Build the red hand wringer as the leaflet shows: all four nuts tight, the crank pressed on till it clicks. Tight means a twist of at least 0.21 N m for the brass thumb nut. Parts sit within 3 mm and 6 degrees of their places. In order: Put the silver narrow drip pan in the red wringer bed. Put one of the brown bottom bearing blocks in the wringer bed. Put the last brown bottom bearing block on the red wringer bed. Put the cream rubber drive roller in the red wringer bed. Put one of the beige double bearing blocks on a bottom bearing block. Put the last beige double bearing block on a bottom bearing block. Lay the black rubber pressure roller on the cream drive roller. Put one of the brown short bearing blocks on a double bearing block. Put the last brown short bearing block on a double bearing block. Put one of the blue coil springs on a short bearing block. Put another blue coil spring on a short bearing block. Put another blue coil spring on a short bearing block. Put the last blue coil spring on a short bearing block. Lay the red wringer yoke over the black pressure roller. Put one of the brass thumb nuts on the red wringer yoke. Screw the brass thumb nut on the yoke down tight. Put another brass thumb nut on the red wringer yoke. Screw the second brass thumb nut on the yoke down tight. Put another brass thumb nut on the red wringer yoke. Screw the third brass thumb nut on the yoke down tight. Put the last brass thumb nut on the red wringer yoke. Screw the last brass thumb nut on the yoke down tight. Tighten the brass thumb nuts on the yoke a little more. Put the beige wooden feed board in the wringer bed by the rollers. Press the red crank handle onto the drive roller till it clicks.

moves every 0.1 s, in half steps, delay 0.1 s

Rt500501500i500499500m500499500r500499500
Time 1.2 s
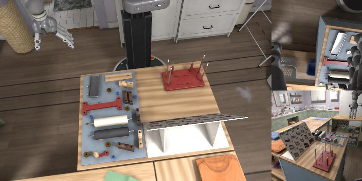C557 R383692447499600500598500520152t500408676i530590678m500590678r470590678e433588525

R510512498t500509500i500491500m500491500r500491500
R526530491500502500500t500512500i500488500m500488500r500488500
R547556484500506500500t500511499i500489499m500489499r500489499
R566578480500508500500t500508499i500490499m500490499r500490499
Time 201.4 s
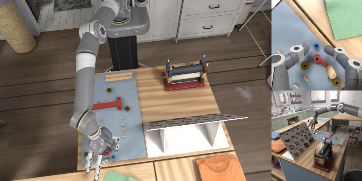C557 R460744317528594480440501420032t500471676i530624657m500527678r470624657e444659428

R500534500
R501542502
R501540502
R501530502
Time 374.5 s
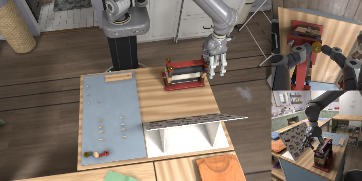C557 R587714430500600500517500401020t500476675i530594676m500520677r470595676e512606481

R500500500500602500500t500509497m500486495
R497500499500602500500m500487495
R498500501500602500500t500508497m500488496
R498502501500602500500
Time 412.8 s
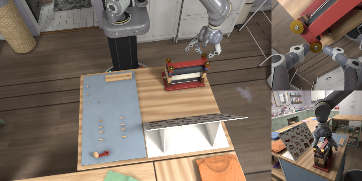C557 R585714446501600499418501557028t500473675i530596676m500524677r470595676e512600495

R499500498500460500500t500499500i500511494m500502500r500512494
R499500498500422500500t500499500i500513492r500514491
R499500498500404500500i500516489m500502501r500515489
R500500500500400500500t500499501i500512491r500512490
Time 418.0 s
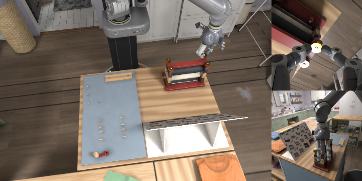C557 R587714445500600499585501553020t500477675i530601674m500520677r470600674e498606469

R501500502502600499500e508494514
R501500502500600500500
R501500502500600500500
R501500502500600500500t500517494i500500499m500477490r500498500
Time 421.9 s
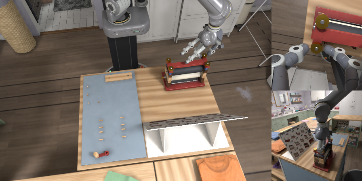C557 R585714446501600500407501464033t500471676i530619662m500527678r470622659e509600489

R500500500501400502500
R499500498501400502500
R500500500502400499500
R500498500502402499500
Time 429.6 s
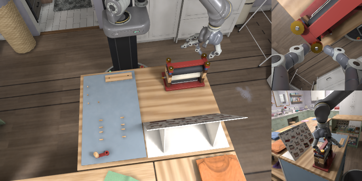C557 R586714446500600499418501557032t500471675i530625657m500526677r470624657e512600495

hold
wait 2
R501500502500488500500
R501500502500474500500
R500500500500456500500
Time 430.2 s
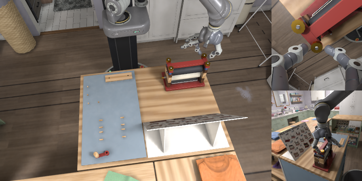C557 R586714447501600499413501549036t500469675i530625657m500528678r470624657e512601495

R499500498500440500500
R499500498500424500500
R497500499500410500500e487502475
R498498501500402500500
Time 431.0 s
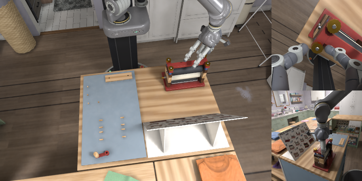C557 R585714446500600500428500431036t500469675i530625657m500528678r470624657e508601488

R498500501502400499500
R498500501502398499500
R500500500500398500500
R502500499500400500500
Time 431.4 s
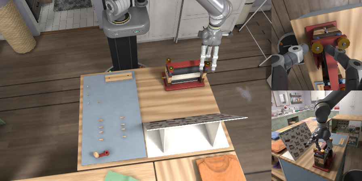C557 R585714445500600500499500400036t500469675i530625657m500528678r470624657e506601484

R500500500500398500500
R499500498500398500500
R500500500500400500500
R500500500500400500500e488508472
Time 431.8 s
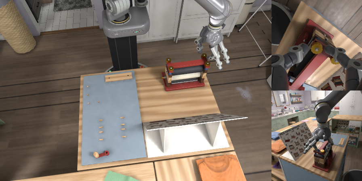C557 R586714445500600500571500429036t500469675i530625657m500528678r470624657e503602479

R500500500500400500500
R499500498500404500500
R498500501501418502500
R497500499501436502500
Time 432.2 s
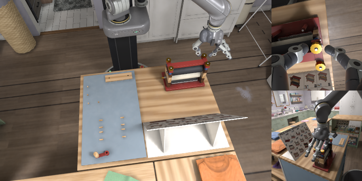C557 R586714445500600500600500497036t500469675i530625657m500528678r470624657e500604474

R500500500500452500500
R500502500500468500500
R501508502500484500500
R500510500
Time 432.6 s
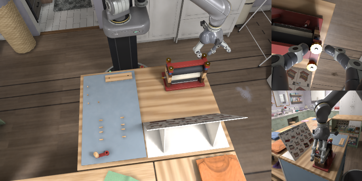C557 R586715445499600500595501530036t500469675i530625657m500528678r470624657e499605472

hold
hold
hold
Rt500506500m500496500
Rt500509500
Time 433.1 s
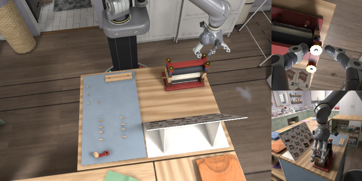C557 R586716445499600500595501530036t500469675i530625657m500528678r470624657e500605471

Rt500504500m500496500
Rt500500501m500496500
Rt500498500m500496500
Rm500496500
Rt500508498i500498502m500490497r500499501
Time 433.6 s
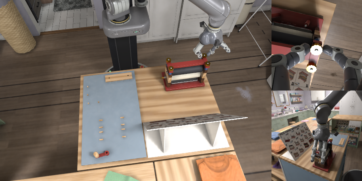C557 R586716445499600500595501530026t500473676i530625657m500522678r470624657e500605471

R500500500t500518494i500493506m500477490r500497503
Rt500525490m500466483r500494505
Ri500492506r500492506
Rt500524490i500492506m500466483r500492506
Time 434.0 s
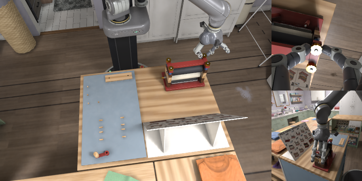C557 R586716445499600500595501530020t500476675i530619662m500520677r470620660e500605471

Ri500492506r500492506
R500498500500506500500i500492505r500492505
R500498500502522499500i500492505r500492505
R500498500502536499500i500492505r500492505
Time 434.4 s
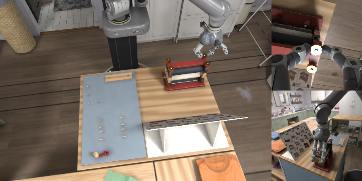C557 R586716445499600500597501526020t500476675i530608669m500520677r470610667e500605471

R500498500500538500500i500492505r500493504
R500498500498538501500i500493504r500493504
R500498500500540500500i500496502r500494504
R500498500500532500500
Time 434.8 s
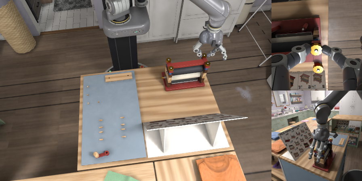C557 R586716445500600500600500496020t500476675i530600675m500520677r470602672e501605473

R500498500500514500500i500498501r500494503
R497498499
hold
hold
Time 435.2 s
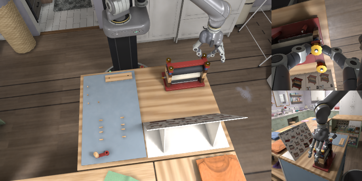C557 R586716445500600501599500486020t500476675i530598676m500520677r470595676e501604474

Rt500513495m500480492
Rt500501500m500498500r500501500
Rt500499500m500501500
Rt500497500m500502500
R500500500t500496499m500502499
Rt500497500m500502500
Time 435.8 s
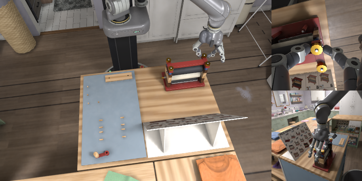C557 R586716445500600501599500486026t500474675i530597676m500523678r470596676e501604474

Rt500498500m500502500
Ri500510494m500503500r500510494
R501500502t500498500i500516490m500503500r500517490
Ri500520487r500516490
Rt500498501i500516489m500502501r500514490
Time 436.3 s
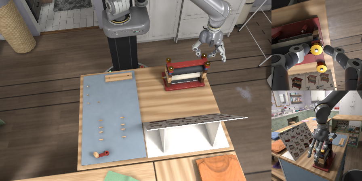C557 R586716445500600501599500486031t500471675i530605671m500526677r470605671e501604474

Ri500511491r500511492
Ri500506494
R500500500500490500500i500504496r500505496
R500500500500466500500r500504497
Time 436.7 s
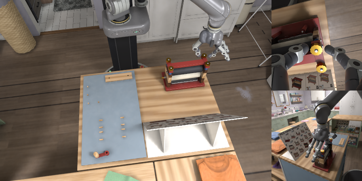C557 R586716445500600501599500486035t500469676i530622659m500528678r470620660e501604474

R498500501500446500500
R497498499500442500500
R499498498500454500500
R500500500500478500500
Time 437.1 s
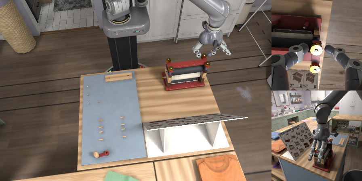C557 R586716445500600500598500521036t500469676i530624657m500528678r470625657e500605472

hold
R500500500500500500500
hold
hold
Rt500506500m500494500
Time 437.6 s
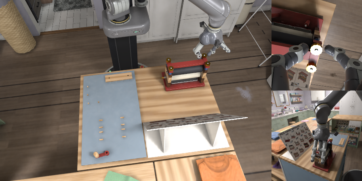C557 R586716445500600500595500530036t500469676i530624657m500528678r470625657e500605471

hold
Rt500506500m500494500
Rt500505500m500495500
Rt500506498i500499502m500491497r500498501
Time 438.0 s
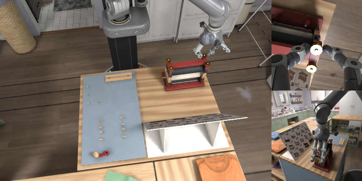C557 R586716445500600500595500530025t500474676i530624657m500522678r470625657e500605471

Rt500514494i500496504m500478490r500495504
Rt500520491i500493506m500470485r500493506
Rt500518492i500493506m500473487r500492506
R500498500500508500500t500521492i500492506m500470487r500492506
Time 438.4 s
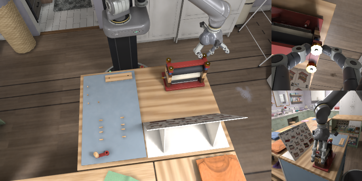C557 R586716445499600500595500530020t500476675i530620661m500520677r470619662e500605471

R500496500500524500500t500522491i500492506m500468485r500492506
R500496500500534500500i500492506r500492505
R499496498500538500500i500492505r500492505
R501496497500540500500i500492505r500492505
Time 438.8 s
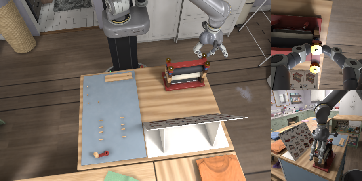C557 R586716445500600501599500511020t500477675i530611668m500520677r470609669e500605472

R501496497500540500500i500493504m500469485r500492505
R499496498498532501500t500521492i500493504m500469486r500492504
hold
Ri500496502r500496502
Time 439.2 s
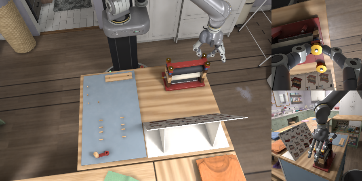C557 R586716445499600500599501486020t500476675i530601674m500520677r470599674e501604474

R499496498500500500500i500497501m500470486r500496502
hold
Rt500511496m500483494r500499500
Rt500501500i500502499m500498500r500502499
Rt500499500m500501500
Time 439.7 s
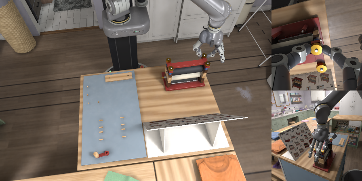C557 R586716445499600500599501485021t500476676i530598675m500520678r470595676e501604474

R499498498t500498500m500502500
Rt500497499i500501500m500503499
Rt500496499i500506497m500505499r500507496
Rt500496500i500515491m500505500r500516490
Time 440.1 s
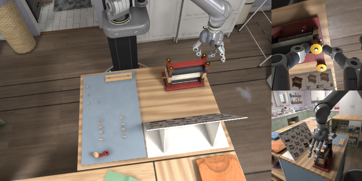C557 R586715445499600500599501485026t500473676i530600674m500523678r470597675e501604474

Rt500498500i500516490r500516490
Ri500515490r500515490
R501500502i500510492r500510493
Rr500508494
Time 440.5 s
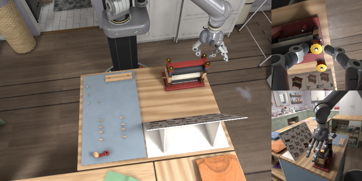C557 R586715445499600500599501485034t500470676i530617664m500527678r470613665e501604474

Ri500505496r500506495
Rr500505496
R498500501500488500500i500505496r500504497
R498500501500464500500
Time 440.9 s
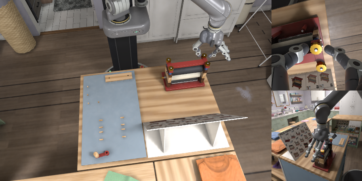C557 R586715445499600500599501485034t500470676i530622659m500527678r470622659e501604474

R499500498500448500500
R500500500500442500500e491508480
R500500500500454500500i500502498
R500500500500478500500
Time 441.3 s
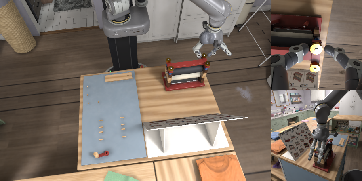C557 R586715445499600500598501521034t500470676i530623659m500527678r470625657e500605472

R499500498
hold
Ri500503497
Rt500504500i500502498m500496500
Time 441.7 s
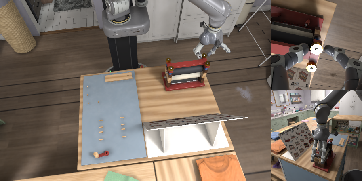C557 R586716445499600500595501530034t500470676i530623659m500527678r470625657e499606471

hold
Rt500504500m500495500
Rt500504500m500496500
Rt500504500m500496500
Rt500502500m500495499
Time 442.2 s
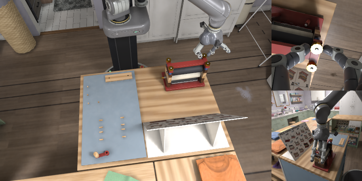C557 R586716445499600500595501530025t500475676i530622660m500523678r470625657e499606471

R501500502t500511496i500499500m500481493r500495504
Rt500520492i500496503m500469486r500493506
Rt500523490i500493505m500465483r500493506
Rt500524490i500494504m500465483r500492506
R498498501502508499500i500497502r500492506
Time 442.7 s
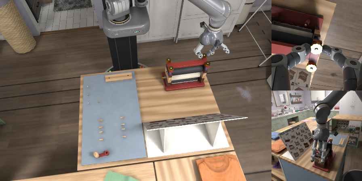C557 R586716445499600500595501530021t500476675i530613666m500520677r470619662e500606471

R498498501502524499500i500499500m500466483r500492505
R499498503500534500500r500492505
R499498503500538500500t500522491i500502498m500467484r500492505
R501498502500540500500r500492505
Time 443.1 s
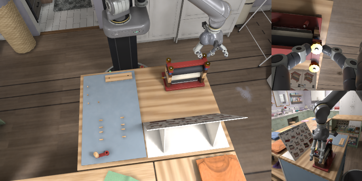C557 R586716445500600501599500515021t500476675i530604673m500520677r470609669e500605471

R499498503500540500500r500492505
R499498503500532500500r500492504
hold
R502498504500504500500
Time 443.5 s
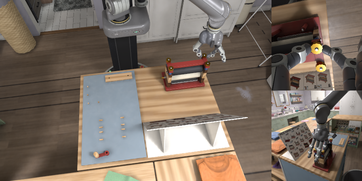C557 R586716444500600500599500487020t500477675i530602674m500520677r470599674e501604473

Rm500468485r500497501
hold
Rt500512496i500503498m500482493r500499500
Rt500501500i500501500m500498500r500502499
Rt500499500m500501500
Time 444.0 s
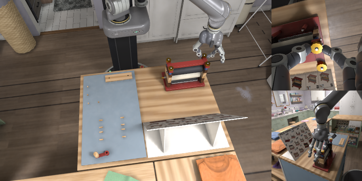C557 R586716444500600500599500485021t500476675i530601674m500520678r470595676e501604473

Rt500498500i500501499m500502500
Rt500497499m500503499
Rt500496500i500505497m500505500r500507497
R498500501t500495500i500514491m500505500r500517491
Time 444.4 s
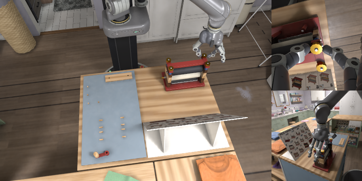C557 R586716445500600500599500485028t500473675i530602674m500523678r470597675e501604474

Rt500497500i500517488r500520488
R499500498t500499500i500514490r500516489
Ri500510492r500512491
Rr500508493
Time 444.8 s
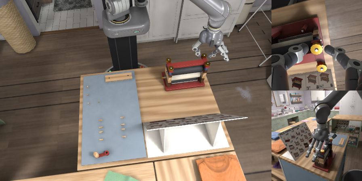C557 R586716445500600500599500485035t500469676i530619662m500528678r470618663e501604474

Ri500504496
Ri500502498
R500500500500488500500i500502498r500502499
R498500501500466500500
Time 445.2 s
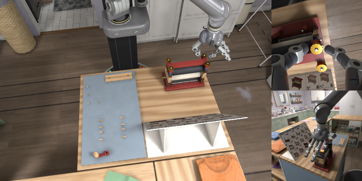C557 R586716445500600500599500487035t500469676i530624658m500528678r470624658e501604474

R498498501500448500500
R497498499500442500500
R500500500500454500500
R501502502500478500500
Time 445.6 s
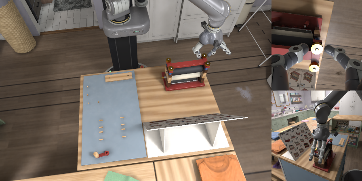C557 R586715445500600500597500525035t500469676i530624657m500528678r470625657e499605472

R501500502500494500500
hold
hold
Rt500504500m500496500
hold
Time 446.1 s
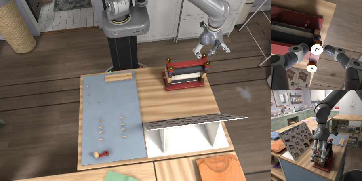C557 R586716445500600500595500531035t500470676i530624657m500528678r470625657e499605471

Rt500504500m500496500
Rt500504500m500496500
Rt500504500m500496500
Rt500504500m500496500
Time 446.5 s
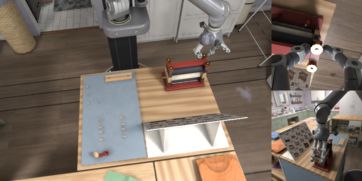C557 R586716445500600500595500530025t500474676i530624657m500523678r470625657e499605471

Rm500495498
Rt500511496i500495505m500481493r500495504
Rt500520491i500493506m500469485r500493506
Rt500522490i500493506m500466483r500493506
Rt500523491i500492506m500466484r500492506
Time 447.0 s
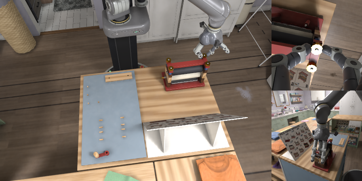C557 R586716445500600500595500530020t500477675i530620661m500521677r470620661e499605471

Ri500492506m500465483r500492506
R500498500500508500500t500523491i500492506r500492506
R498498501500524500500i500492505r500492505
R498498501500534500500t500522490i500492505r500492505
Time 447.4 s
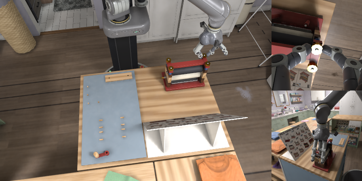C557 R586716445500600500597500525020t500477675i530611668m500521677r470611668e499605471

R498500501501538502500t500521491i500493504m500466484r500493504
R498500501501540502500i500493504r500493504
R498498501500540500500
R498498501498532501500i500496502m500467484r500495502
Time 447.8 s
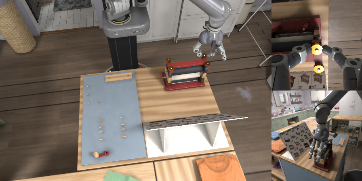C557 R586716445499600501600501496020t500477675i530602673m500521677r470602673e500605473

R498498501498516501500
Ri500498501r500497501
Ri500497501r500497501
hold
Rt500512496i500499500m500481493r500499500
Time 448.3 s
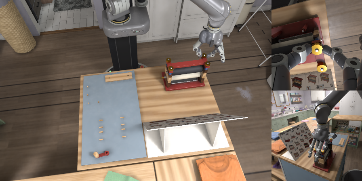C557 R586716445499600500599501486021t500477675i530596676m500521678r470595676e501604474

Rt500501500i500502499m500498500r500502499
Rt500499500m500501500
Rt500497500m500502500
Rt500496499i500501500m500502499
Rt500496500m500503500
R500500500t500497500m500503500
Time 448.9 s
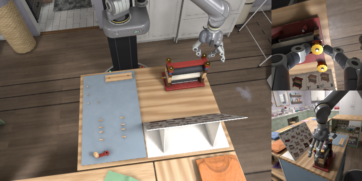C557 R586716445499600500599501485027t500475675i530599675m500524678r470597675e501604474

Ri500505498m500502500r500505498
Rt500498500i500515491r500514492
Ri500514491m500501500r500516490
Ri500511492r500516489
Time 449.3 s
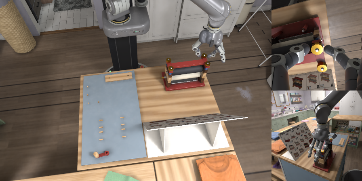C557 R586716445499600500599501485032t500472675i530605672m500527678r470603672e501604474

Ri500511491r500512492
Rt500499500i500511491r500508494
R500500500500488500500r500507495
R500500500500464500500
